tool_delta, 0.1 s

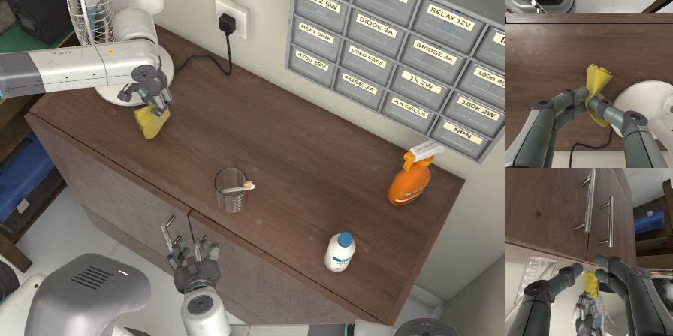R -123 1124 417, -19 57 80, -94 13 -32, 15, tips 0 -17 145, 12 15 146, -12 16 146. L -216 1034 720, 0 100 0, -82 0 58, 0, tips 0 7 143, 12 -8 145, -12 -8 145. Camera 1950, 1 88 48, 100 -1 0

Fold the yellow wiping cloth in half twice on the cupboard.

R500500500500500500501t500500500i500500500m500501500 L489531500500500500500t500498499i500501500m500502499
